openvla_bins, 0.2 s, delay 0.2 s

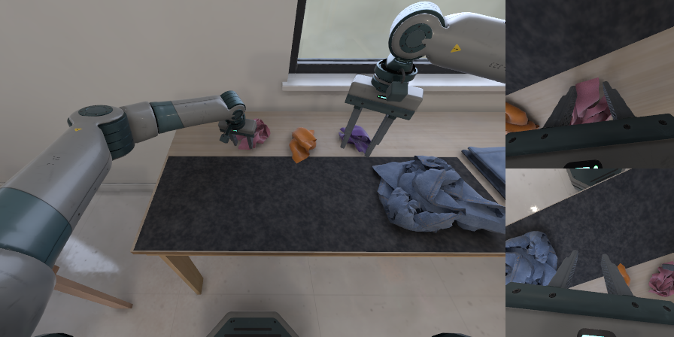R 269 -57 543, 0 66 75, -86 -38 33, 50. L -40 -104 885, 10 34 94, -96 -20 17, 56. Base. Head 0 49. Camera 630, 0 -66 -76

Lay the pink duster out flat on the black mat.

128 128 128 128 128 128 99 128 128 128 128 128 128 112 128 128 128 128 128
